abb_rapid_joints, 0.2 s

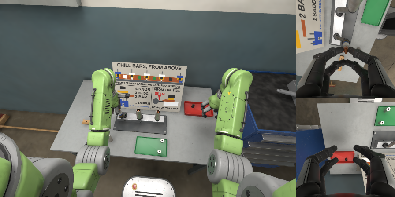R joints 13 -23 87 46 124 143 20, 473 -287 1024, 0 0 -100, -1 100 0, 40, tips 18 -28 147, 18 28 147, -18 28 146, -18 -28 146. L joints 3 -12 54 74 112 157 118, 475 220 981, 0 0 -100, -99 -16 0, 8, tips 19 12 145, 18 -12 145, -18 -5 142, -18 5 142. Torso joints 810. Base. Head 5 55. Camera 105 6 1646, 57 5 -82, 9 -100 0
T_ROB_R: MoveAbsJ [13.0,-22.7,87.3,46.4,123.6,143.4,20.0], vmax, fine, tool0;
T_ROB_R: g_MoveTo 40.1;
T_ROB_R: Set_thumb [18.4,-28.2,146.7];
T_ROB_R: Set_index [18.4,27.9,146.6];
T_ROB_R: Set_middle [-18.4,27.7,146.3];
T_ROB_R: Set_ring [-18.4,-28.4,146.2];
T_ROB_L: MoveAbsJ [3.3,-12.2,54.3,74.2,111.9,157.2,117.7], vmax, fine, tool0;
T_ROB_L: g_MoveTo 8.0;
T_ROB_L: Set_thumb [18.7,12.3,145.1];
T_ROB_L: Set_index [18.4,-11.8,144.7];
T_ROB_L: Set_middle [-18.4,-5.4,142.5];
T_ROB_L: Set_ring [-18.4,5.3,142.5];
Set_torso [809.8];
Set_base [0.0,0.0,0.0];
Set_head [4.9,54.9];

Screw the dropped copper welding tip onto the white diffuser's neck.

T_ROB_R: MoveAbsJ [13.0,-22.8,87.3,46.4,123.6,143.4,20.0], vmax, fine, tool0;
T_ROB_R: Set_thumb [18.4,-28.3,146.7];
T_ROB_R: Set_index [18.4,28.0,146.5];
T_ROB_R: Set_middle [-18.4,27.8,146.2];
T_ROB_R: Set_ring [-18.4,-28.5,146.2];
T_ROB_L: MoveAbsJ [3.2,-12.6,55.9,72.3,113.3,155.6,109.6], vmax, fine, tool0;
T_ROB_L: g_MoveTo 0.0;
T_ROB_L: Set_thumb [18.6,-3.3,137.9];
T_ROB_L: Set_index [18.4,10.1,133.7];
T_ROB_L: Set_middle [-18.4,9.3,135.0];
T_ROB_L: Set_ring [-18.4,-9.3,135.0];
Set_base [0.2,0.0,0.0];
Set_head [5.0,54.9];
